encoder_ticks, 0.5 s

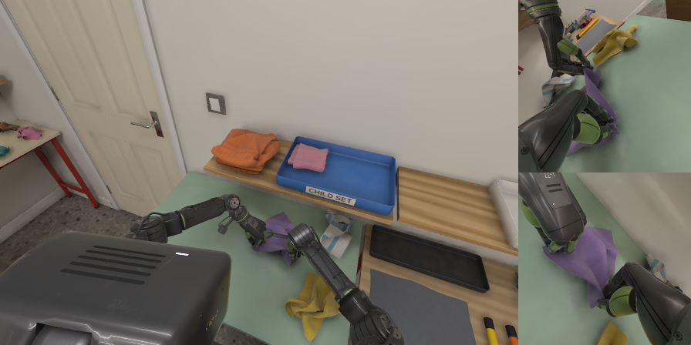R joints 53 21 -65 84 37 -75 44, 536 -65 66, -20 -4 -98, 96 19 -20, 0, tips 13 37 125, 17 51 125, 4 47 125, -13 47 122, -28 49 109. L joints 59 22 -73 53 101 -61 -73, 548 87 28, 0 -1 -100, -2 100 -1, 0, tips 14 -37 125, 24 -51 126, 4 -51 125, -13 -47 122, -28 -49 109. Torso joints 449. Base. Camera 28 -136 923, 69 28 -67, 37 -93 0
2646,2291,1308,3000,2472,1194,2544,0,13,37,125,17,51,125,4,47,125,-13,47,122,-28,49,109,2725,2297,1217,2654,3197,1357,1219,0,14,-37,125,24,-51,126,4,-51,125,-13,-47,122,-28,-49,109,449,0,0,2048

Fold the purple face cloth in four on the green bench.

2605,2353,1318,3136,2446,1217,2570,0,17,61,116,19,36,120,5,41,122,-13,48,122,-28,49,109,2697,2436,1225,2893,3162,1428,1397,0,17,-62,115,20,-37,121,5,-46,123,-13,-47,122,-28,-49,109,449,0,0,2048
